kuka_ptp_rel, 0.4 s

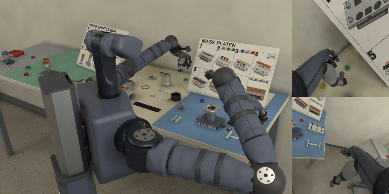R joints 86 53 -51 128 74 -108 65, 450 -205 196, 0 0 -100, 100 0 0, 96, tips 15 -12 123, 21 106 124, 4 106 125, -13 107 122, -28 104 102. L joints 76 51 -48 47 55 -70 12, 681 566 68, -2 -1 -100, -93 -38 2, 23, tips 17 -21 106, 17 -74 108, 6 -44 74, -10 -40 66, -22 -39 60. Torso joints 554. Base. Camera -210 -916 785, 35 82 -45, 91 -42 -5

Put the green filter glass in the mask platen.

R: PTP_REL {A1 -0.16, A2 0.14, A3 -0.01, A4 -0.15, A5 -0.09, A6 0.21, A7 -0.23}
L: PTP_REL {A1 -0.89, A2 -1.69, A3 -0.04, A4 -3.00, A5 -0.26, A6 2.98, A7 -1.02}
L: GRIP(22.8)
